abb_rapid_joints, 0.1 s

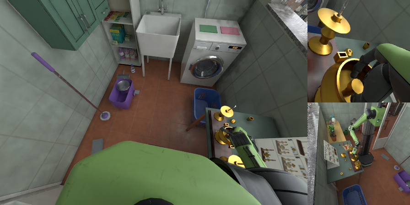R joints -25 45 102 -57 71, 346 -471 172, 0 -10 -100, 70 -71 7, 24, tips 11 23 124, 29 64 125, -1 61 123, -10 40 59. Torso joints 850. Base. Camera 114 12 886, 47 9 -88, 18 -98 0
MoveAbsJ [-24.8,44.7,101.5,-57.0,70.6], vmax, fine, tool0;
g_MoveTo 24.4;
Set_thumb [11.1,23.1,123.7];
Set_index [28.6,64.1,125.4];
Set_middle [-0.6,60.9,123.3];
Set_ring [-10.1,40.5,58.8];
Set_torso [849.6];
Set_base [0.0,0.0,0.0];

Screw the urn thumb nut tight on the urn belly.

MoveAbsJ [-24.7,44.6,101.5,-57.0,70.4], vmax, fine, tool0;
g_MoveTo 34.7;
Set_thumb [14.2,21.6,124.7];
Set_index [25.5,70.4,125.4];
Set_middle [3.5,70.6,125.4];
Set_ring [-10.1,40.5,63.4];
